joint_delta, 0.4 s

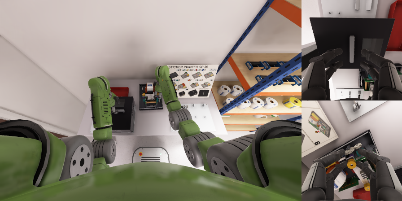R joints -14 17 29 56 134 129 -7, 568 -71 114, 0 0 -100, -91 42 0, 31, tips 18 -23 146, 18 24 146, -18 17 148, -18 -18 149. L joints 10 -37 81 69 120 148 -69, 413 254 183, 0 0 -100, 100 0 0, 46, tips 18 31 147, 18 -31 146, -18 -31 147, -18 31 146. Torso joints 846. Base. Head 0 60. Camera 100 1 826, 50 0 -87, 0 -100 0

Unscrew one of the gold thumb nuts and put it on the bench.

R503508511469511483325500t500499500i500500500m500489496r500511497 L500500500499500500500501t500500500i500499500m500499500r500500500 B500500500
